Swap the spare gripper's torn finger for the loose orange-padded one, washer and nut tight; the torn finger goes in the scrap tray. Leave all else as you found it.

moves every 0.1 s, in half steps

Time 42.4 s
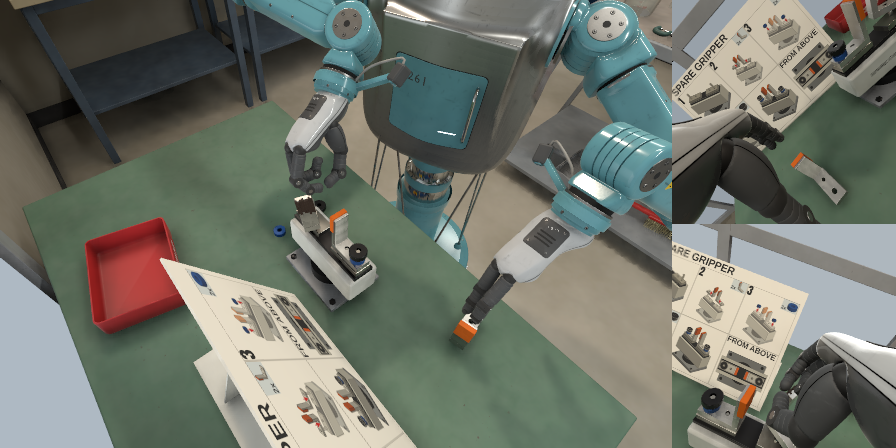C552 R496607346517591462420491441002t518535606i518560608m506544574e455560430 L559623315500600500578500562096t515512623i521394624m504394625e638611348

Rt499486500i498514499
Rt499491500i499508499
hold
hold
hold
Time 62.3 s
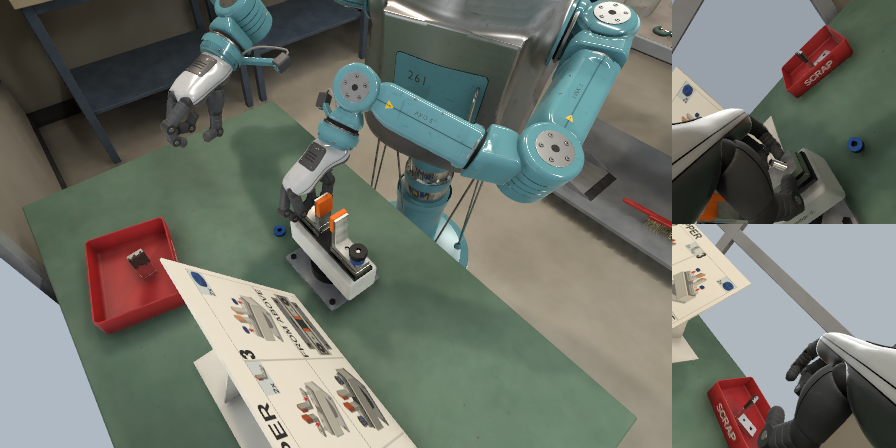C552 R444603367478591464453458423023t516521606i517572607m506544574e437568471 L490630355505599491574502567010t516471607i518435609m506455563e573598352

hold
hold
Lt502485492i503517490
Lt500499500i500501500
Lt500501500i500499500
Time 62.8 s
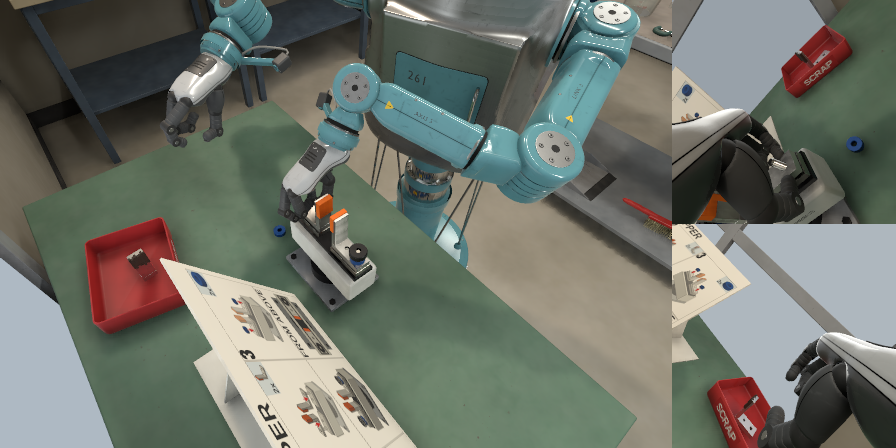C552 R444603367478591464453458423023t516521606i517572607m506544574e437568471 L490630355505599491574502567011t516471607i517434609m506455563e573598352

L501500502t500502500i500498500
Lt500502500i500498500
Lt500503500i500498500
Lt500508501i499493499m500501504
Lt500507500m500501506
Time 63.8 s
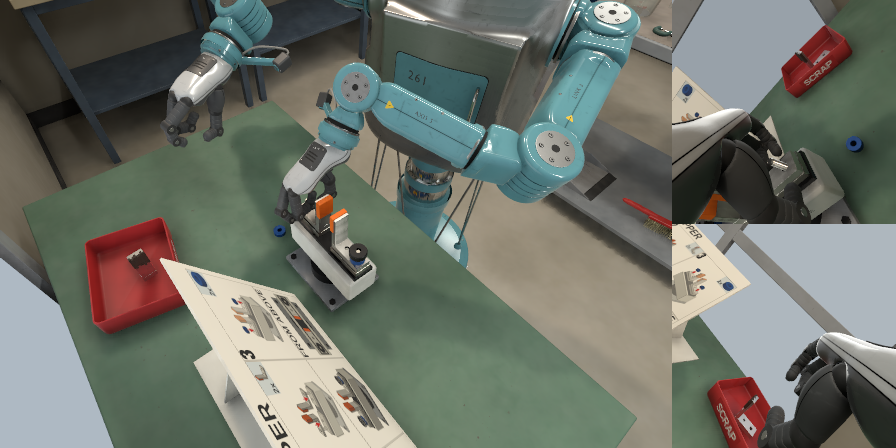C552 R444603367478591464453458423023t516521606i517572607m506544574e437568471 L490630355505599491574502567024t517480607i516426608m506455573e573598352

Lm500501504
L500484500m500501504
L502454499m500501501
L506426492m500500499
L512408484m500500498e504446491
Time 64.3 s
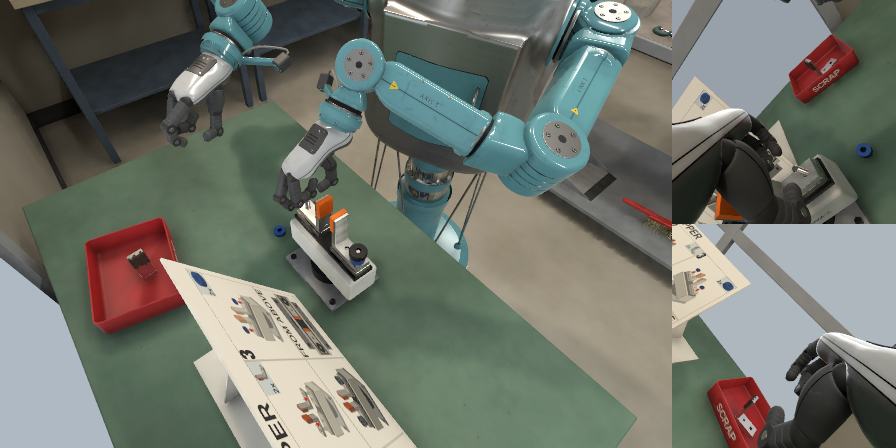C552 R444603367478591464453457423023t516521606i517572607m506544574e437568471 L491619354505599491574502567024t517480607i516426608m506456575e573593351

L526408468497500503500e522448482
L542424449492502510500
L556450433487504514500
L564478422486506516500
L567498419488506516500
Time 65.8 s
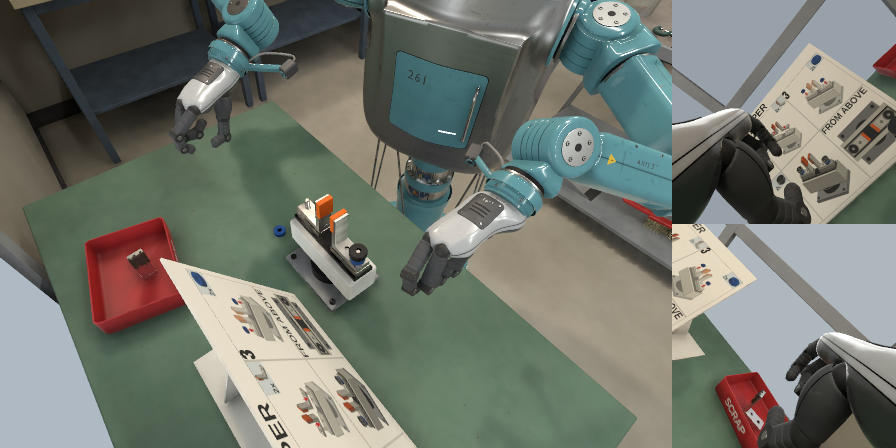C552 R448608367479592468449462423023t516521606i517572607m506544574e437568468 L529608306474590466573542554024t517480607i516426608m506456575e629597342

R554570492517516485500e511498435
R559578490519518485500
R559580490519520485500
R558582491519520485500 L500502500
R556580491519520485500
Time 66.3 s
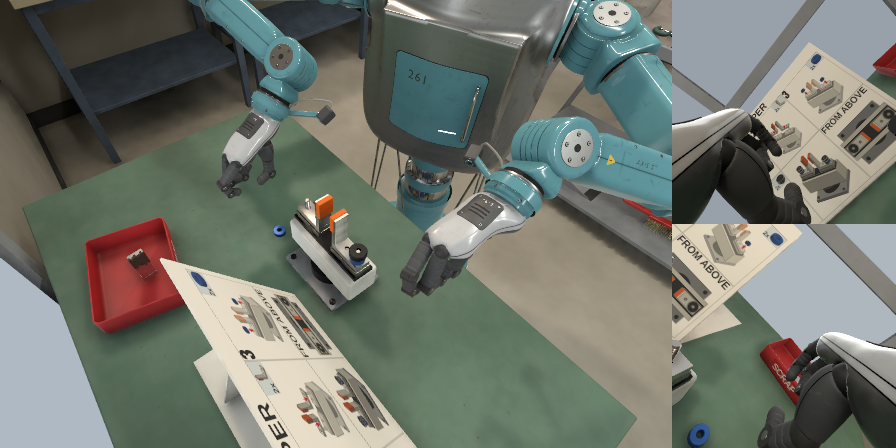C552 R464629365489599486432483429023t516521606i517572607m506544574e441571449 L529608306474590466573541554024t517480607i516426608m506456575e629597342

R552576492519520485500
R543572492517518485500
R531564494513514488500
R518552497510510491500 L500500500
R506534498505506495500
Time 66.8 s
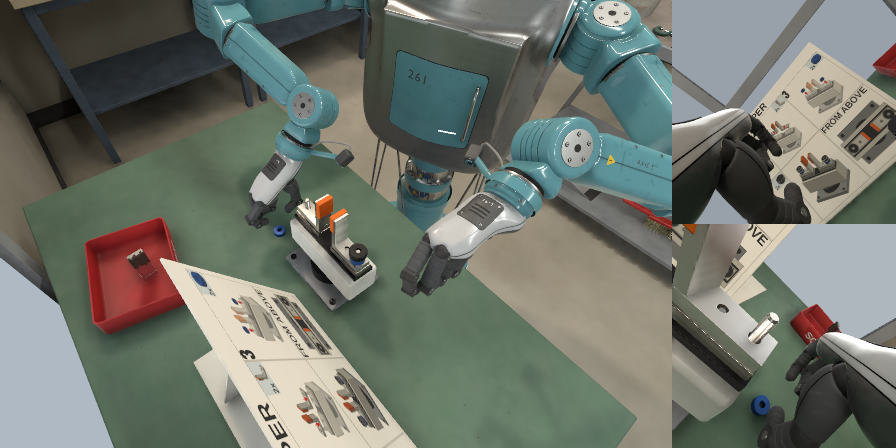C552 R473646364499600500422499438023t516521606i517572607m506544574e448579435 L529608306474590466573541554024t517480607i516426608m506456575e629597342

R502514499501502498500
hold
R500500500
hold
R498512501
R500530500
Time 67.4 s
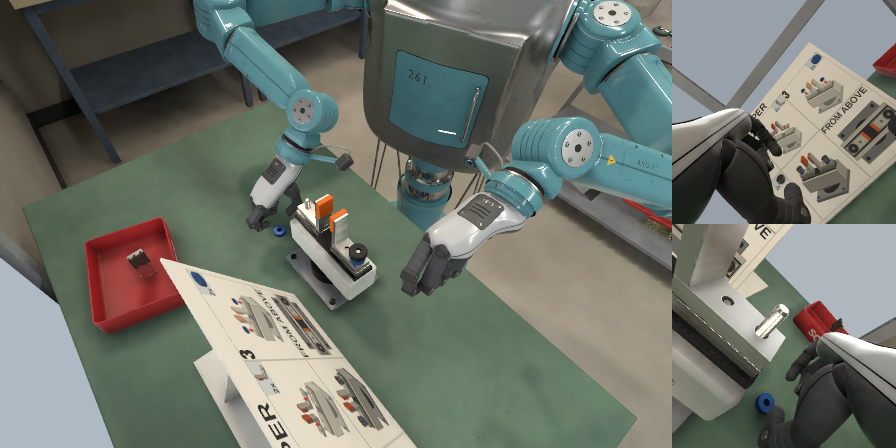C552 R473648364500600500422500438023t516521606i517572607m506544574e448580434 L529608306474590466573541554024t517480607i516426608m506456575e629597342

R500544500
R501546502
R501534502
hold
hold
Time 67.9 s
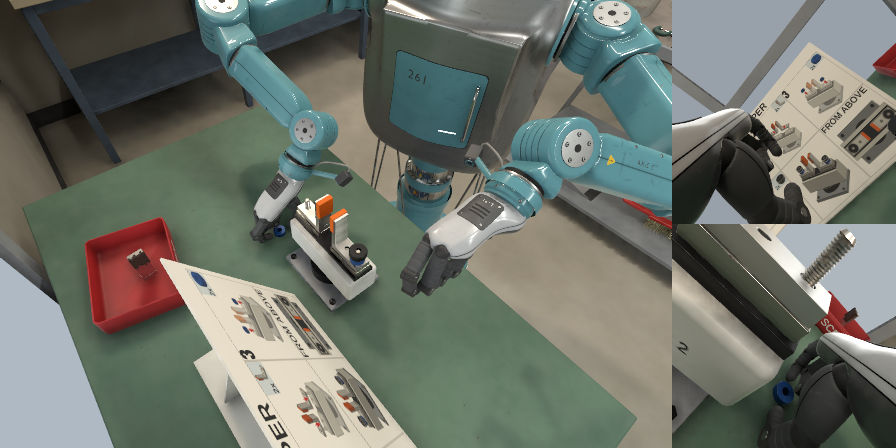C552 R473657364500600500422500438023t516521606i517572607m506544574e448585433 L529608306474590466573541554024t517480607i516426608m506456575e629597342

R500500500
hold
Rt501505500i501496500
hold
Ri500496501
Rt500502500i500496501
Rt500502500i500495500
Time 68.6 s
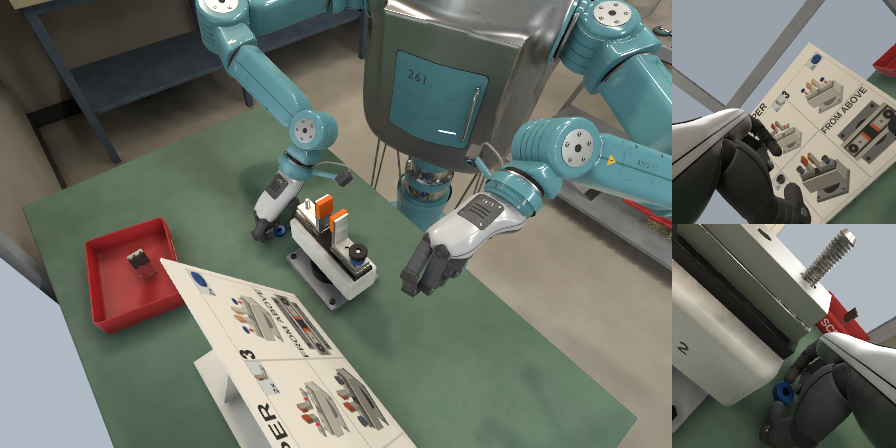C552 R473657364500600500422500438015t517526606i517567608m507544574e448585434 L529608306474590466573541554024t517480607i516426608m506456575e629597342

Rt500502500i501495500
Rt500503500i500495500
Rt500502500i500497500
Rt500501499i500498499
Rt500503498i501496497m500500497
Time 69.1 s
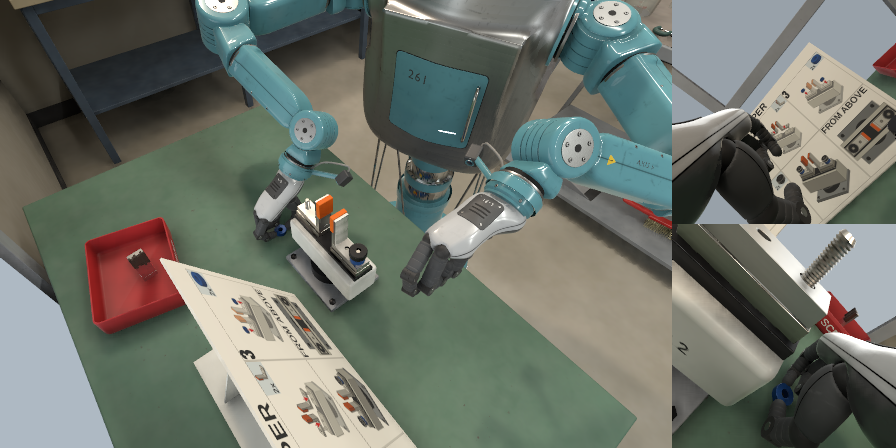C552 R473657364500600500422500438011t517528607i518563608m507544574e448585434 L529608306474590466573541554024t517480607i516426608m506456575e629597342

Rt500505498i501494497
Rm500500497
R500486500t500505498i501493497m500500497
R500460500t500502499i501495498m500500497
R501432498m500500497e499456502
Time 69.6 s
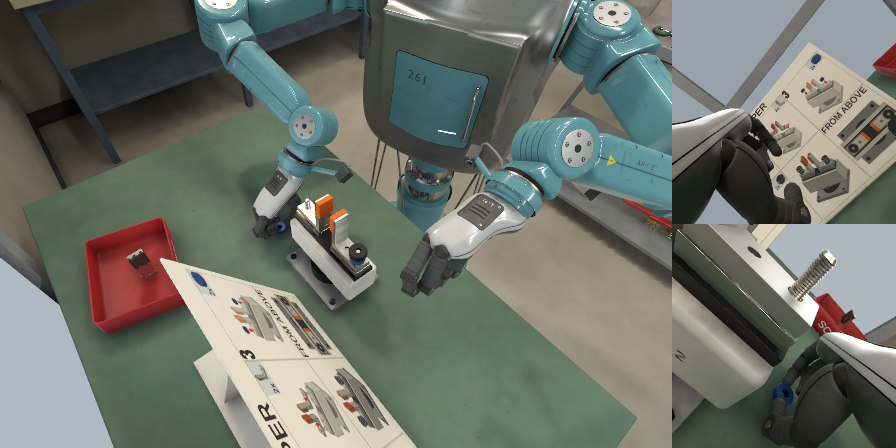C552 R473653364500600500422500438010t517529607i518563608m507544569e448583434 L529608306474590466573541554024t517480607i516426608m506456575e629597342

R503414497m500500497
R511406495m500500497
R518404491
R529410486
R542420478
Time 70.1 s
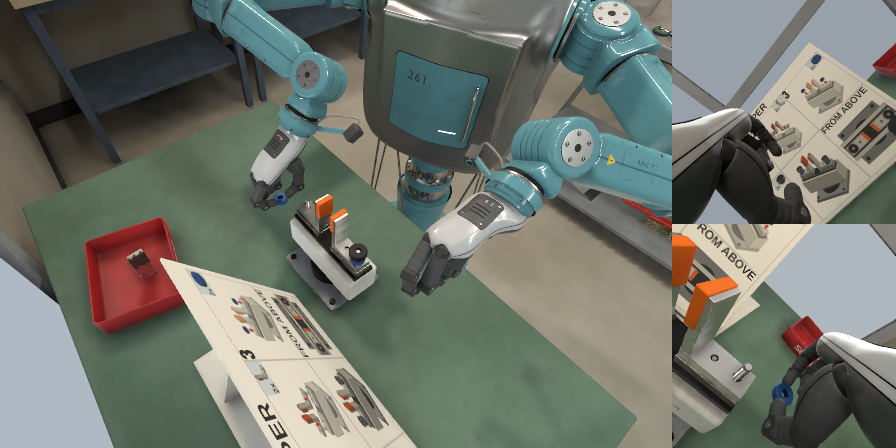C552 R477629362500600500421500438010t518529607i518563608m507544565e450570433 L529608306474590466573541554024t517480607i516426608m506456575e629597342

R551438474
R549456474
R540480481
R525504487
R514516492
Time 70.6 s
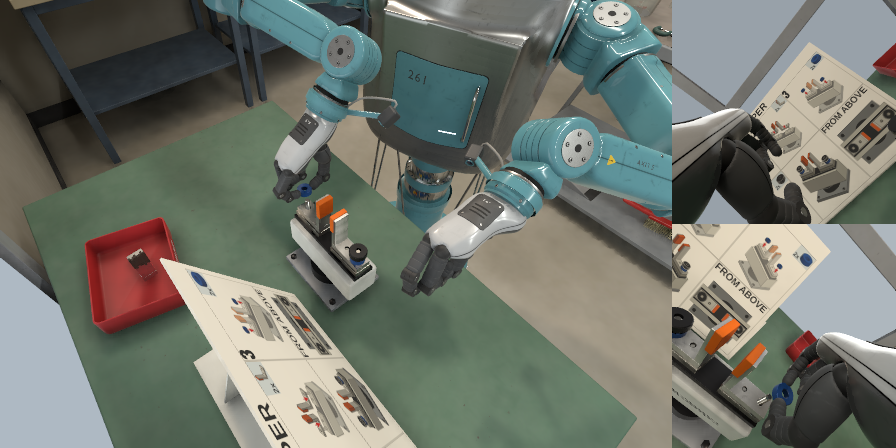C552 R488620356500600500421500438010t518529607i518563608m507544565e458565425 L529608306474590466573541554024t517480607i516426608m506456575e629597342

hold
hold
hold
hold
R499508498
R499516496
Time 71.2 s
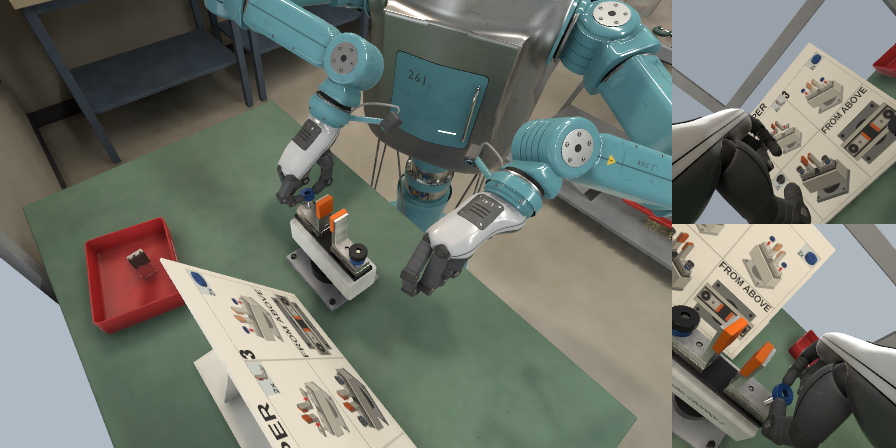C552 R489622356500600500422500438010t518529607i518563608m507544565e458566425 L529608306474590466573541554024t517480607i516426608m506456575e629597342

R499520496
R498520499
R500522500
R500524500
R500516500
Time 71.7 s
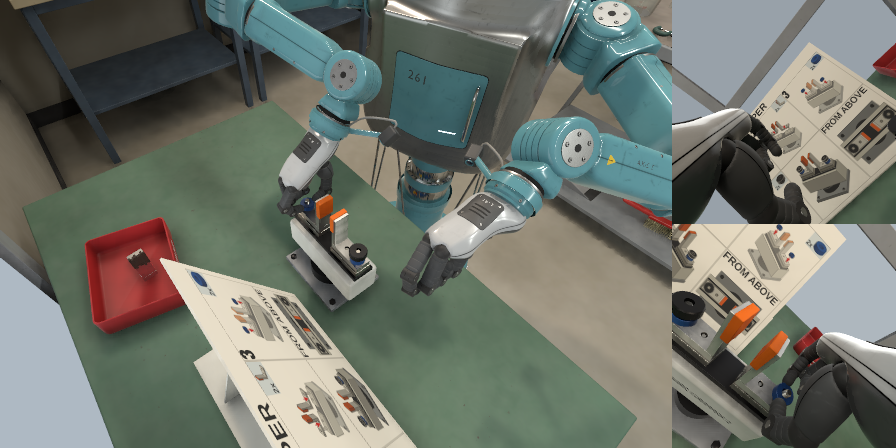C552 R489627355500600500422500438010t517529607i518563608m507544565e458569424 L529608306474590466573541554024t517480607i516426608m506456575e629597342

hold
hold
Ri500496499
Rt500501500i500499500
Rt500499500i500501500
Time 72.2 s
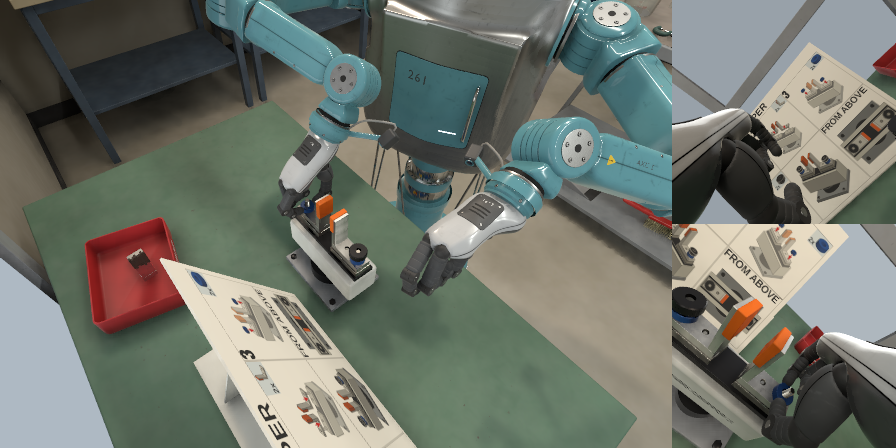C552 R489628356500600500422500438010t517529607i518563609m507544565e458569424 L529608306474590466573541554024t517480607i516426608m506456575e629597342

Rt500498500
Rt500498500i500502500
Rt500497500i500503500
Rt499495500i499506499m500500501
Rt499492500i499509499m500500505
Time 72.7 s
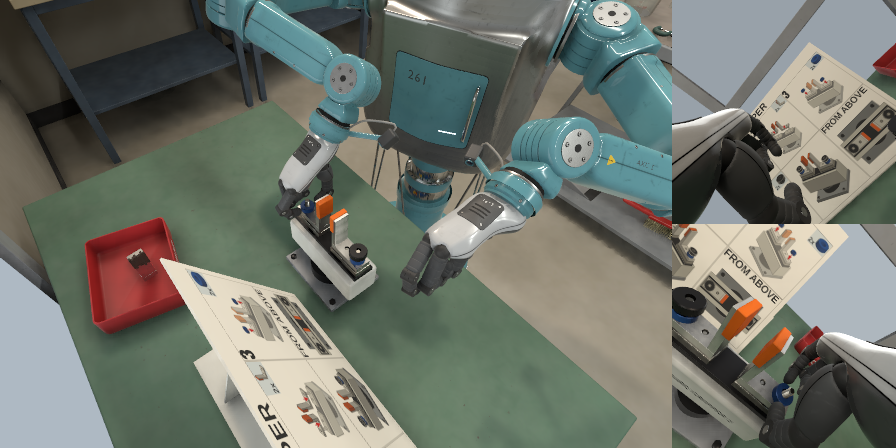C552 R488628356500600500422500438018t517524607i517569608m507544566e458569424 L529608306474590466573541554024t517480607i516426608m506456575e629597342

Rm500500506
Rt500497500m500500506
R500496500i500501500
R501470502m500500503
R503446510
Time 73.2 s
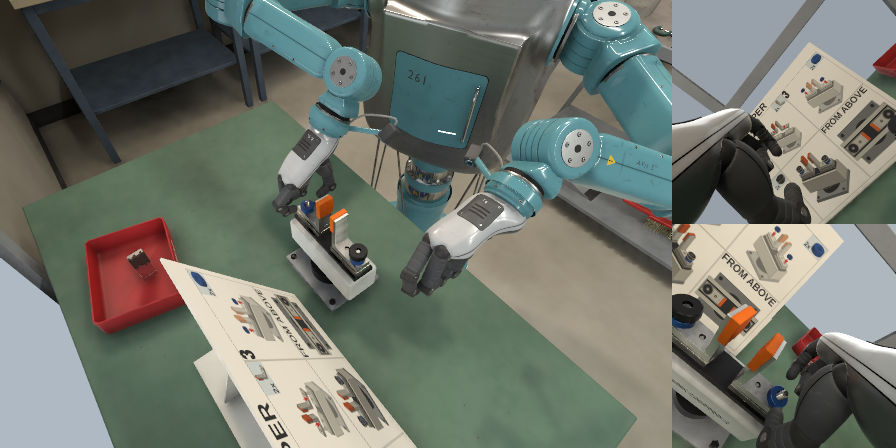C552 R488624356500600500421500438026t517519607i517575608m507543574e458568424 L529608306474590466573541554024t517480607i516426608m506456575e629597342

R509458539
R513490571
R516528583
R515558579
R513578563
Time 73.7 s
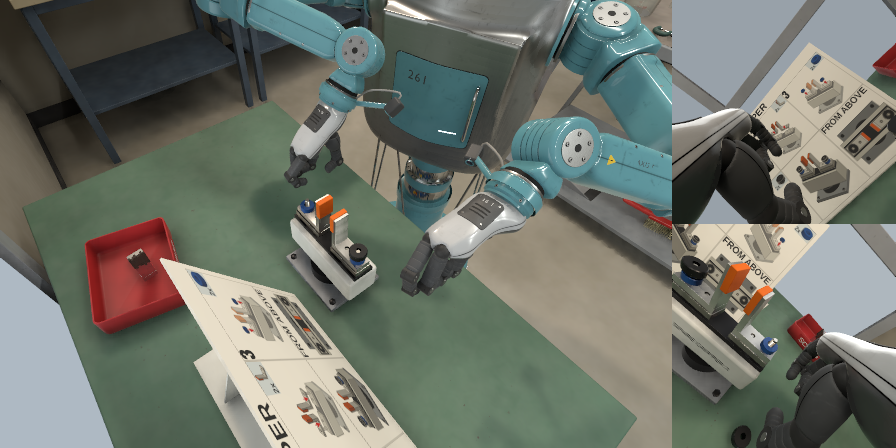C552 R492629374500600499422499438026t517519607i517575608m507543574e453567430 L529608306474590466573541554024t517480607i516426608m506456575e629597342

R508582545
R505570526
R503552512
R501528504
hold
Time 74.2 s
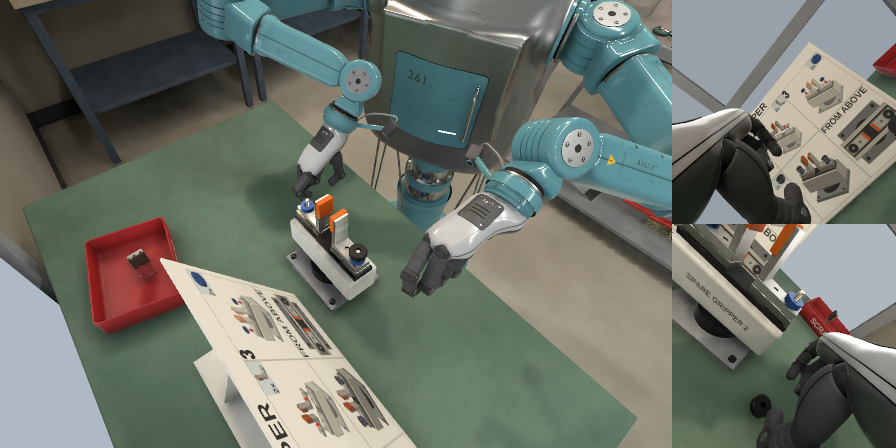C552 R493642379500600500422500438026t517519607i517575608m507543574e451576430 L529608306474590466573541554024t517480607i516426608m506456575e629597342

hold
R500500500
hold
Rt500499503i500503505m499500504
Rt502491512i500513514m498505522
Rt501480516i502524516m498528543
Rt499473512i504525509m499552543
Rt500480505i503511503m502551526
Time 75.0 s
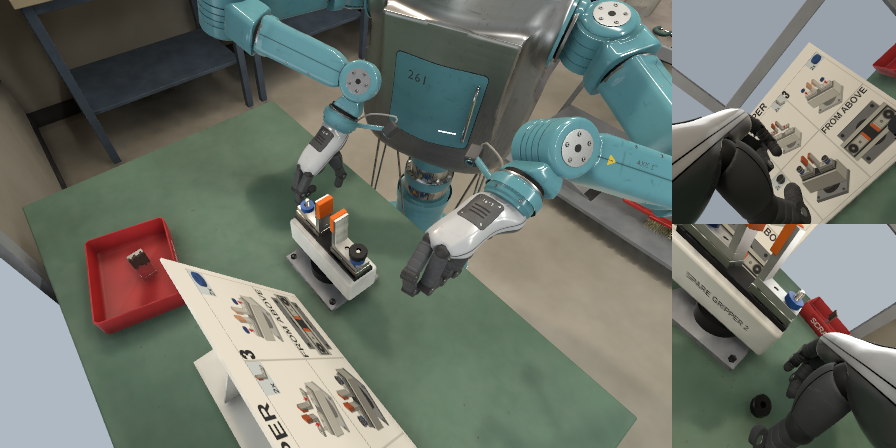C552 R493642379500600500422500438071t518499624i519601625m505569619e451576430 L529608306474590466573541554024t517480607i516426608m506456575e629597342

Rt498490500i503505500m499530507
Rt498496499m499517500
hold
hold
R499514498t499503501i500497501m500497500
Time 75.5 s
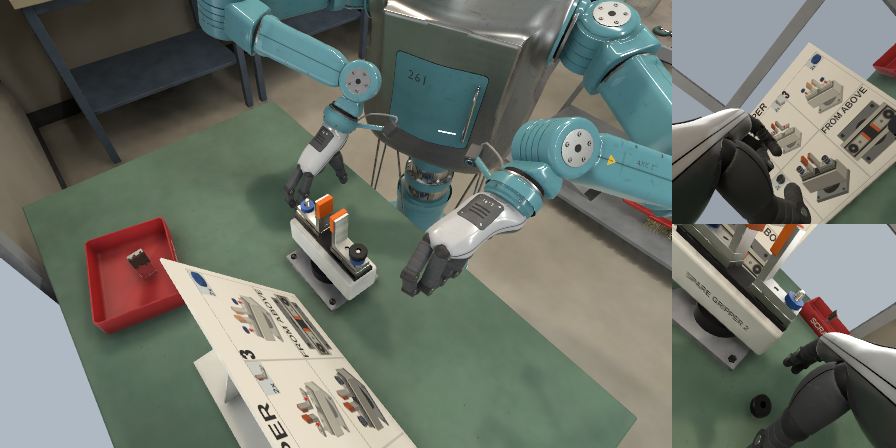C552 R493642379500600500422500438096t515488623i521604625m504606625e451576430 L529608306474590466573541554024t517480607i516426608m506456575e629597342

R498526499t500509502i500492501m500490500
R498532501t500511501i500489500m500488500
R500532500t500512500m500489500
R499530498t500510499i500495498m500488500
R498528499t500510500i500493499m500488500
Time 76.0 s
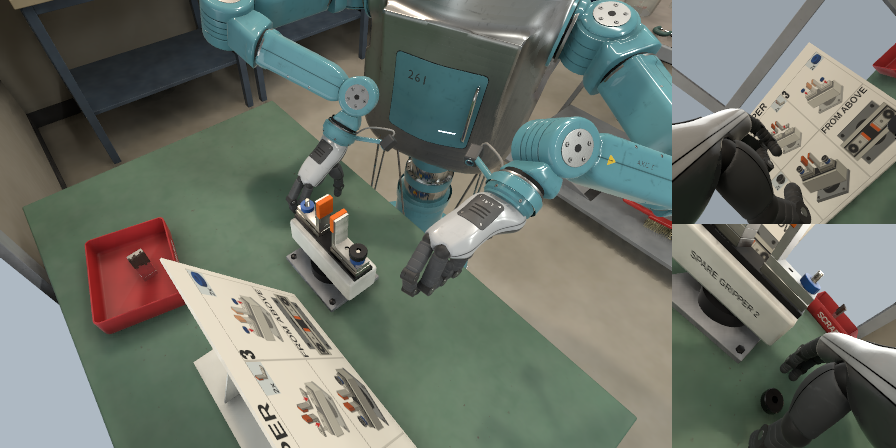C552 R493650379500600500422500438073t515503624i521591625m504590626e452580429 L529608306474590466573541554024t517480607i516426608m506456575e629597342

R498516501t500513500i500488500m500488500
R501506502t500511500i500487500m500495500
Rt500503500i500495500m500495500
Rt500502500i500496500
Rt500504500i500496500
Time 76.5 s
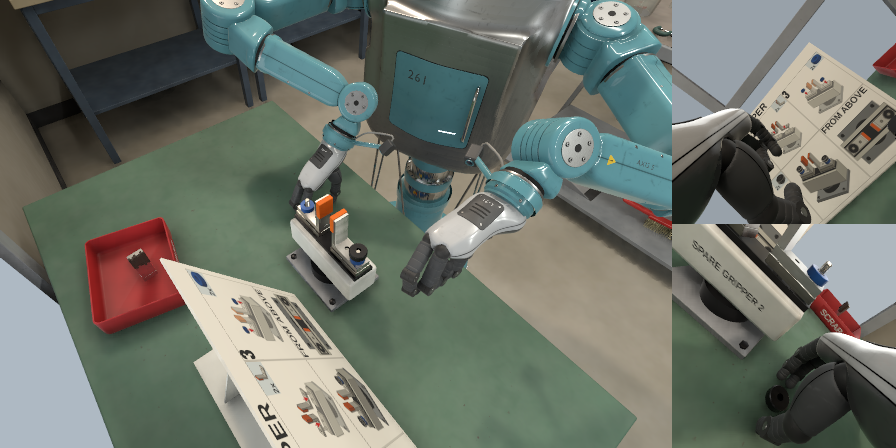C552 R493652379500600500422500438049t515515625i521578625m504578626e452582429 L529608306474590466573541554024t517480607i516426608m506456575e629597342

Rt501523496i499485498m500493498
Rt500503500i500497500m500497500
Rt500502500i500496500m500493500
Rt499494501i500498501m500490501
Rm500495500
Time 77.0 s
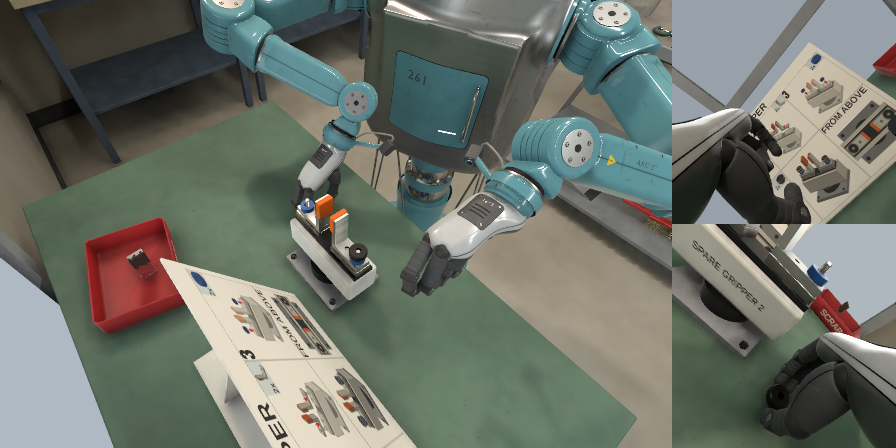C552 R493652379500600500422500438031t515523624i521569625m504568625e452582429 L529608306474590466573541554024t517480607i516426608m506456575e629597342

Ri500496500m500495500
Rt500505499i500497499m500498499
Rt501517496i500490497m500494498
Rt502526493i500484495m500491497
Rt502524492i499484494m500491496
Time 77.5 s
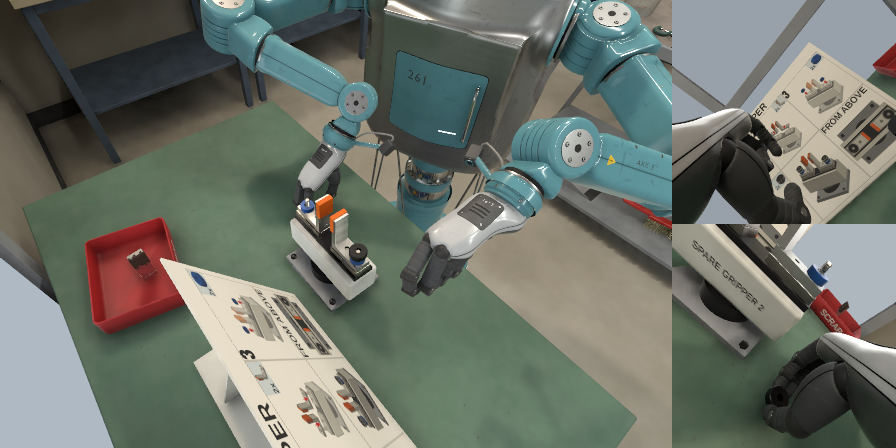C552 R493652379500600500422500438020t515528623i521563624m504563625e452582429 L529608306474590466573541554024t517480607i516426608m506456575e629597342

Rt502524492i499483494m500490496
hold
hold
Rt503525491m501491497
hold
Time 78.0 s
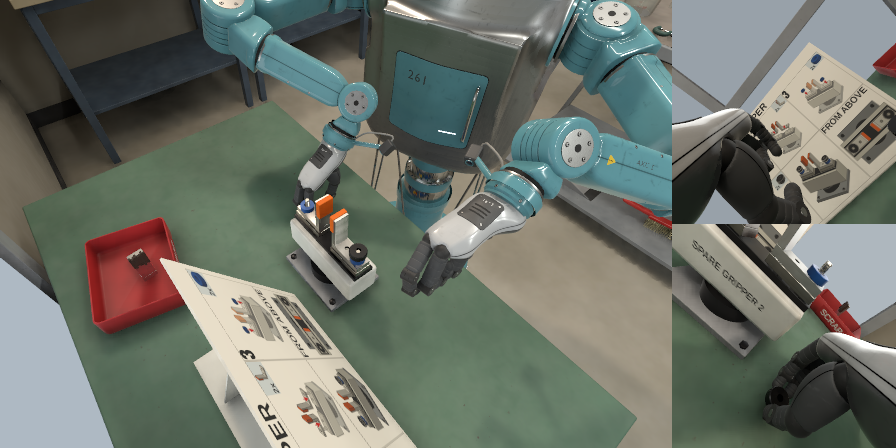C552 R493652379500600500422500438019t515528624i521562624m503562624e452582429 L529608306474590466573541554024t517480607i516426608m506456575e629597342

R500496500
R499472498e502476499
R499442498
R499416496
R498402494
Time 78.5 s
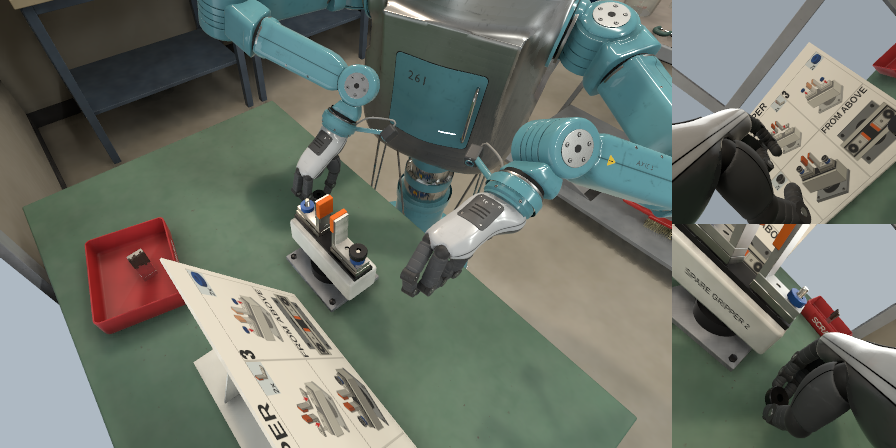C552 R492641378500600500422500438019t515528623i521562624m504562625e451574430 L529608306474590466573541554024t517480607i516426608m506456575e629597342

R499398488
R499400480502496499500
R496406464502486499500
R492418448500476500500t502524491
R490446434500470500500
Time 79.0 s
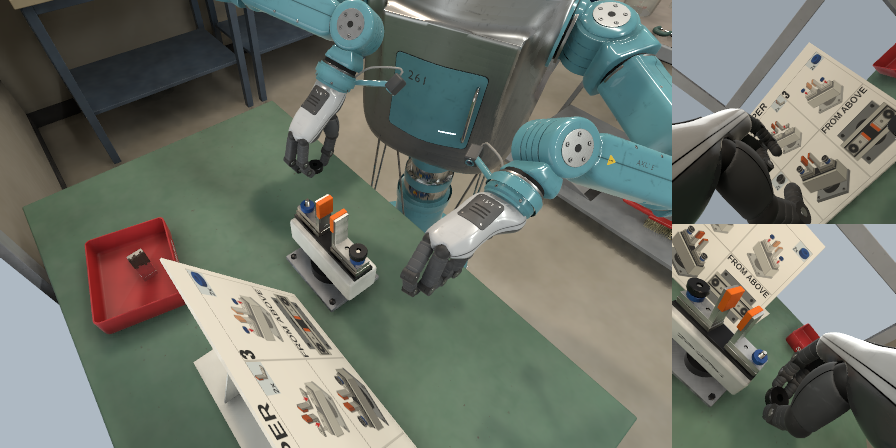C552 R491616370500600501428501431019t515528623i521562624m504562625e452562433 L529608306474590466573541554024t517480607i516426608m506456575e629597342

R488476427498468501500
R491496438498474501500
R492506457498482501500
R496518472500490500500
R497526482500496500500
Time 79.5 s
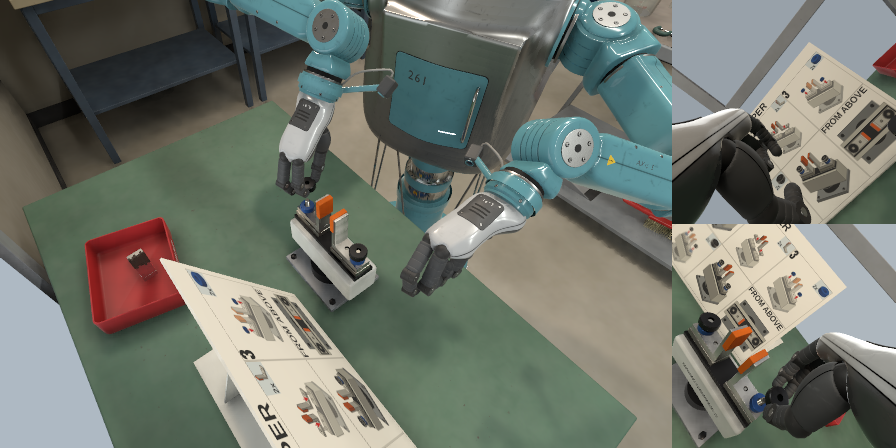C552 R489614356500600501443501418019t515529623i521562624m504562625e453564431 L529608306474590466573541554024t517480607i516426608m506456575e629597342

R499518490
hold
R501502502
hold
Rt502523492i499484495
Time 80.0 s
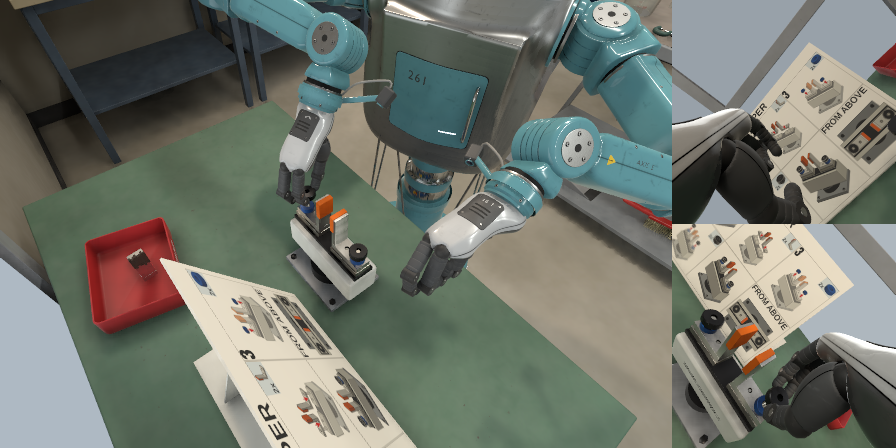C552 R489617355500600500444500417019t515529623i521562624m504562625e453565430 L529608306474590466573541554024t517480607i516426608m506456575e629597342

R498506501
R498514501
R499518498t501521493i498486494
R499516498500502500500t501519494i498487495m501492497
R500510500500516500500t501518495i499488496
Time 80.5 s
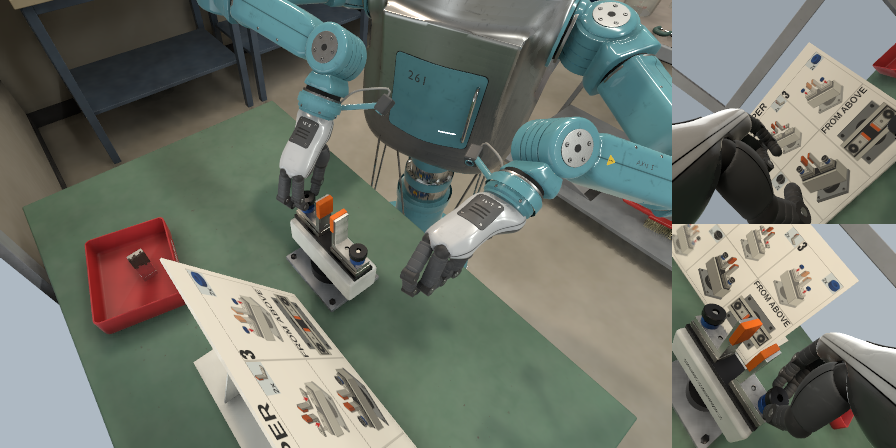C552 R489620355500600500443500418020t515528624i520562625m504562625e453567430 L529608306474590466573541554024t517480607i516426608m506456575e629597342

R500504500500532500500t501519494m501493497
R500502500500540500500t501520494
R500502500500538500500t502520494i499488496
R500502500500524500500t503522493i499486495m500491497
Rt503523492m500491496
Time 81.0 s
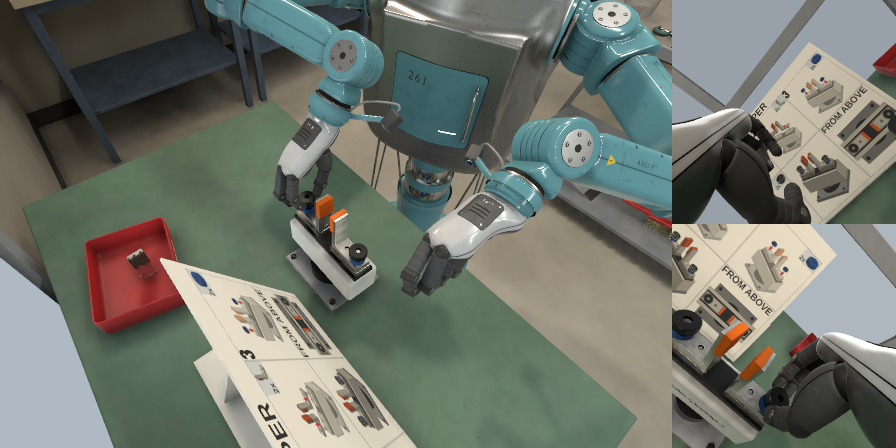C552 R489620355500600500422500437020t514528624i521562625m504562625e458566425 L529608306474590466573541554024t517480607i516426608m506456575e629597342

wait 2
Rt502512497i500493498m501496499
Rt500499500i500499500m500500501
Ri500501500m500501500
Rt500499500i500502500m500501500
Rt500499500i500502500m500502500
Rt500498500i500502500m500503500
Rt500495500i500506500m500508499
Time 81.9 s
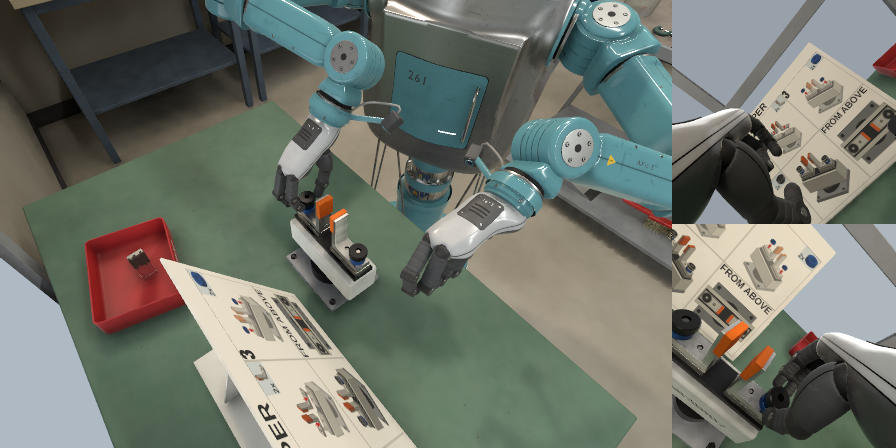C552 R489620355500600500422500438026t514525624i521565625m504565626e458566424 L529608306474590466573541554024t517480607i516426608m506456575e629597342

Rt501496500
Rt501498500m500504500
R498500501
R493500496
R484500488
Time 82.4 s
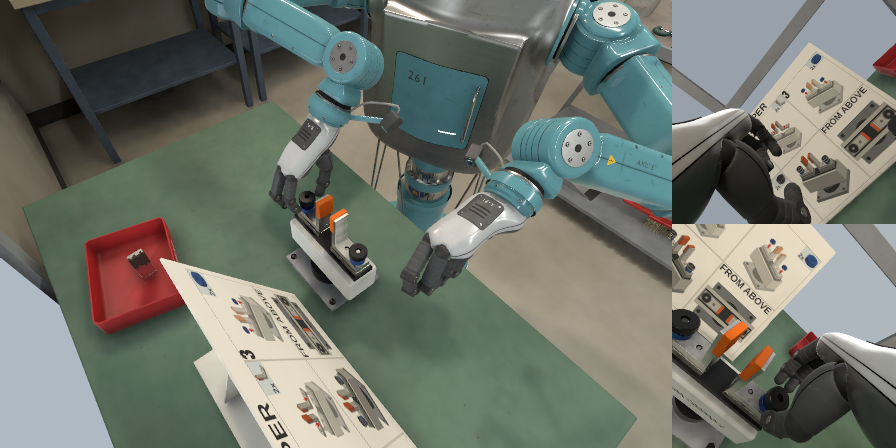C552 R488620355500600500422500437035t515522624i521571625m504572625e458566425 L529608306474590466573541554024t517480607i516426608m506456575e629597342

R490498478t500501501
R504498470i500501500
R518500474t502507500
R528502495t502509499
R533500516t501504499
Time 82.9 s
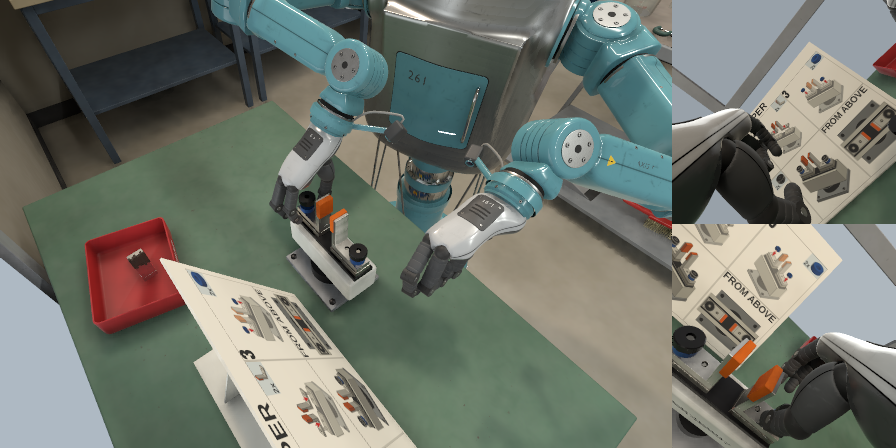C552 R490621350500600500422500438034t515523624i521572625m504572625e462566421 L529608306474590466573541554024t517480607i516426608m506456575e629597342

R534498524t500499500
R518500526t500498500
R492502531
R474502540m500495499
R468502550m500491498
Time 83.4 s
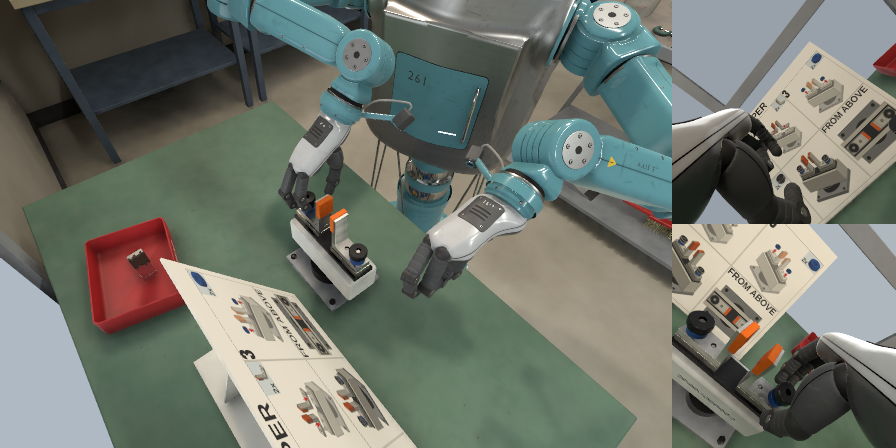C552 R492620357500600499422499437039t515522624i522575626m504578626e459566424 L529608306474590466573541554024t517480607i516426608m506456575e629597342

R470502535m500490498
R472502505i498490499m500496499
R473500478i499492499m500501500
R473500468i499497500m500502501
R487500468i500501500
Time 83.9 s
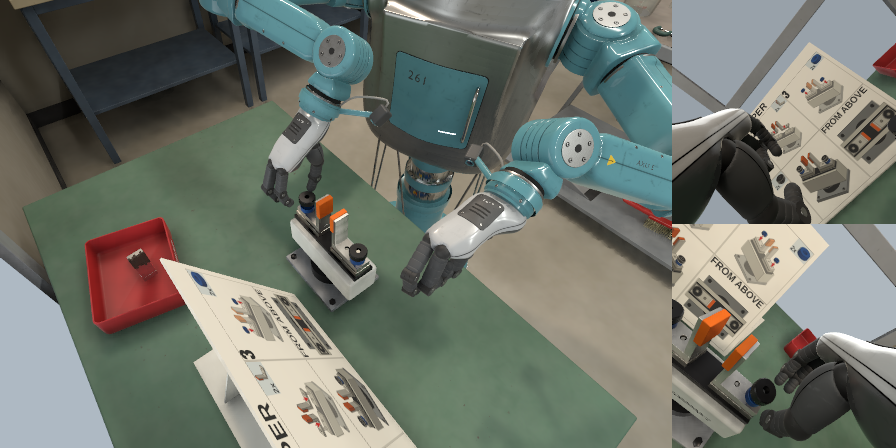C552 R484620358500600500422500437033t515522624i521569625m504570625e455566428 L529608306474590466573541554024t517480607i516426608m506456575e629597342

R509500471
R523500469
R525500462t505505500
R526500472t507508500
R528502495t506510500
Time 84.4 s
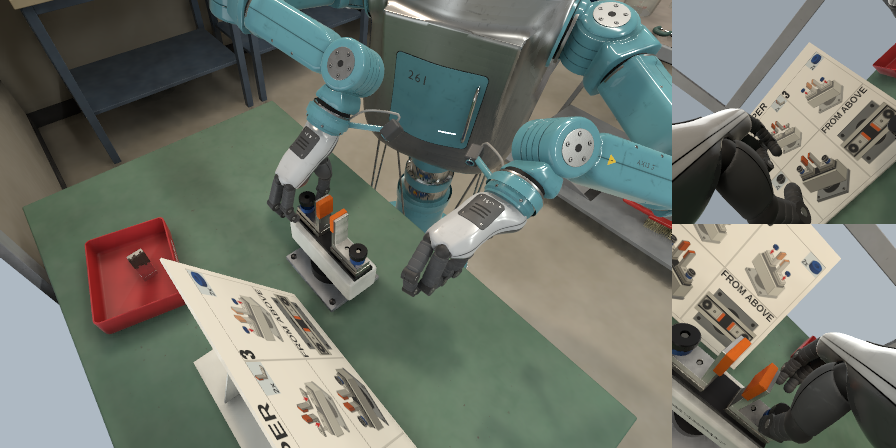C552 R489620350500600500422500437036t515520624i521571625m504571625e461567422 L529608306474590466573541554024t517480607i516426608m506456575e629597342

R533502516t502504500
R534500524t499500500
R518498526
R491500529
R474502540
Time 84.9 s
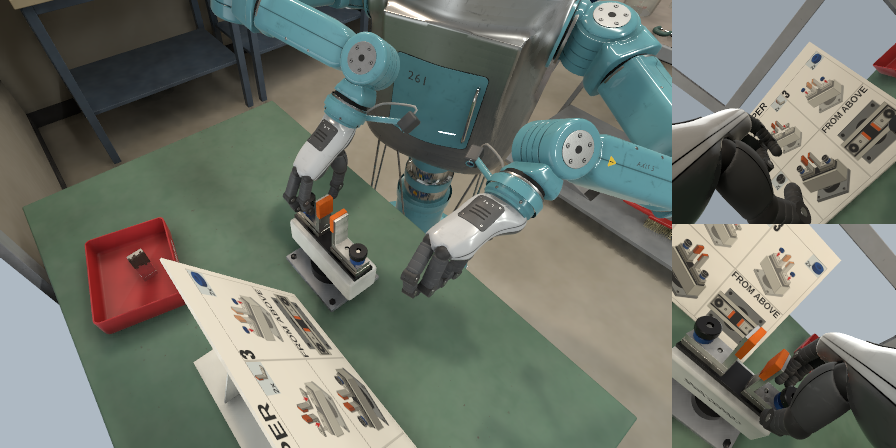C552 R494620355500600499422500437037t515523624i521571625m505578627e460566422 L529608306474590466573541554024t517480607i516426608m506456575e629597342

R468502550m499492498
R471502537m499490497
R472502505i499491499m500496499
R473500478i499492499m500501500
R473500468i500498500
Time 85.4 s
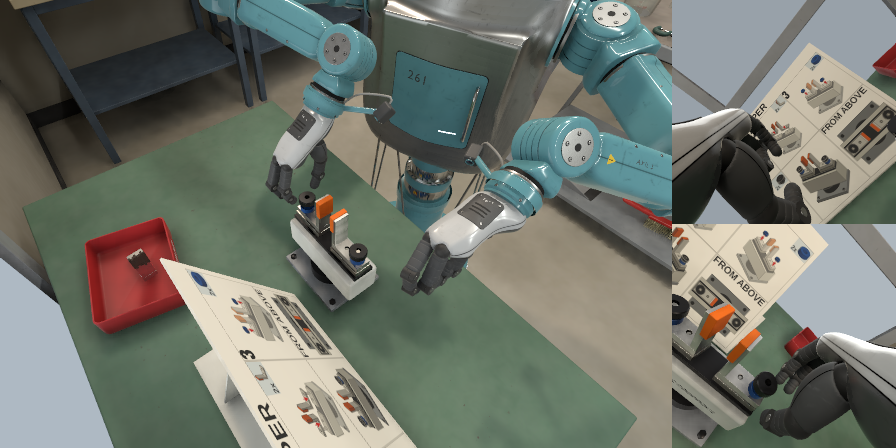C552 R486620359500600500422500438033t515523624i521570625m504569625e455566428 L529608306474590466573541554024t517480607i516426608m506456575e629597342

R487500468
R509500471i500502501
R523500469
R525502462t506504500
R526500472t508508500
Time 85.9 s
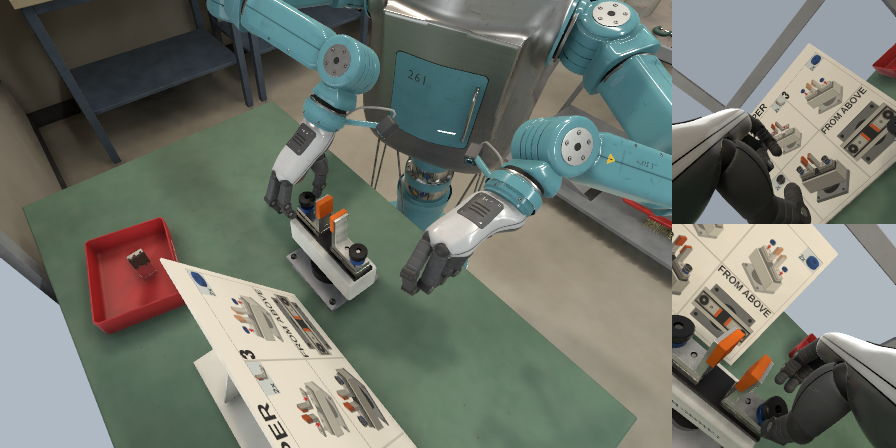C552 R488621352500600501422501437042t512515625i521572626m504571625e460567423 L529608306474590466573541554024t517480607i516426608m506456575e629597342

R528500495t506510499
R533500516t502504500
R534500524t499500500
R518500526t498498500
R491500529e482490519
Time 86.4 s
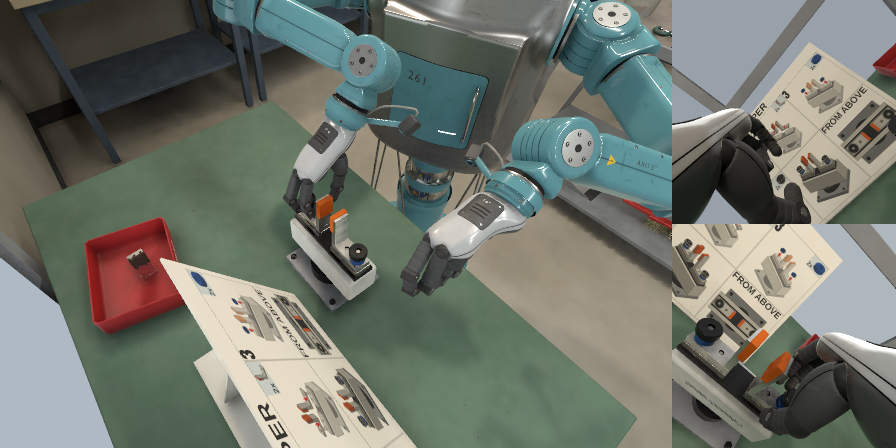C552 R495620354500600499422500437036t516523624i521572626m504576626e462566421 L529608306474590466573541554024t517480607i516426608m506456575e629597342

R474502540
R468502550502502499500m499492499
R471502537m500490499
R472502505i499491498m500496499
R473500478i500492498m500501500
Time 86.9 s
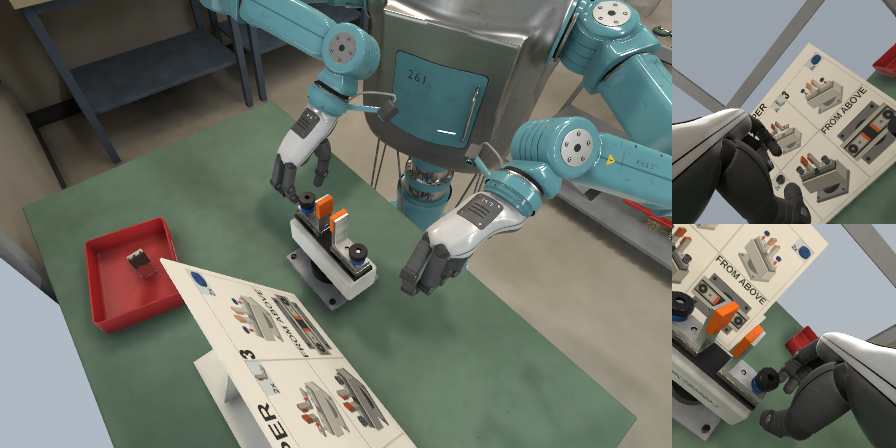C552 R487621361500600500422500438034t515522624i521572626m504569625e455565428 L529608306474590466573541554024t517480607i516426608m506456575e629597342

R473500468i500498499
R487500468i500501500
R509500471i500502501
R523500469
R525500464t506504500
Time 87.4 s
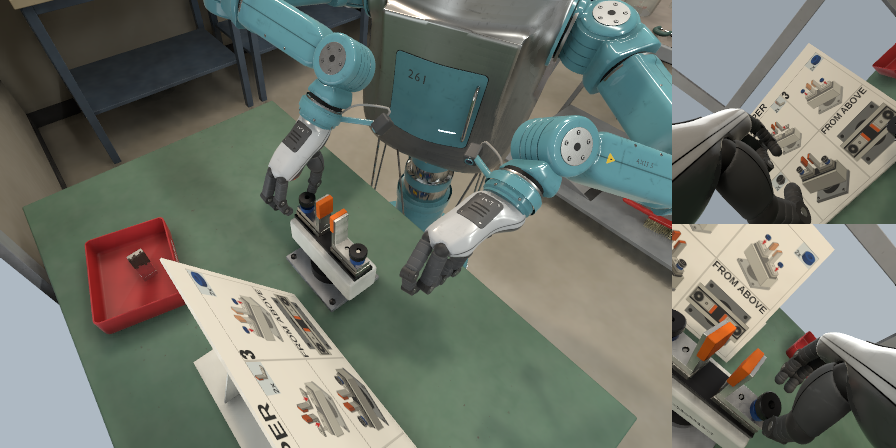C552 R486621354500600501422501438041t509516624i521572625m504571625e458566425 L529608307474590466573541554024t517480607i516426608m506456575e629597342

R526500472t508508500
R529502494t506510500
R533502516t502504500
R534500524t499500500
R518498526
